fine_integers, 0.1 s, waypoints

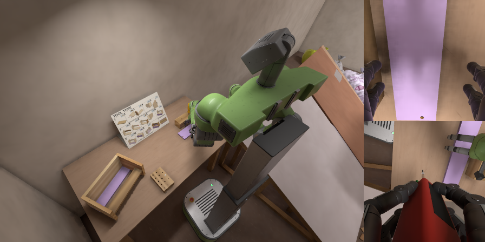R 315 -209 281, 20 -3 -98, 91 37 18, 18, tips 21 -16 144, 18 18 146, -18 16 145, -18 -16 145. L 488 -84 42, 0 0 -100, -99 -16 0, 122, tips 19 69 147, 18 -69 147, -18 -69 147, -18 69 147. Base. Camera -220 565 1158, 54 -41 -74, -57 -82 3
31486,-20939,28116,16597,24435,1403,1818,2132,-1569,14436,1842,1850,14588,-1842,1555,14502,-1842,-1644,14532,48802,-8373,4238,23960,-20313,-38,12181,1886,6857,14690,1842,-6924,14655,-1842,-6937,14669,-1842,6926,14661,0,0,0

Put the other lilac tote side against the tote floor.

31449,-20938,28237,16591,24441,1363,400,1761,1659,12458,1942,-3144,10891,-1742,-3046,11003,-1742,3062,11031,48804,-8366,1544,23995,-20313,-15,12189,1890,6852,14692,1842,-6947,14633,-1842,-6939,14643,-1842,6941,14658,-2,-20,-3
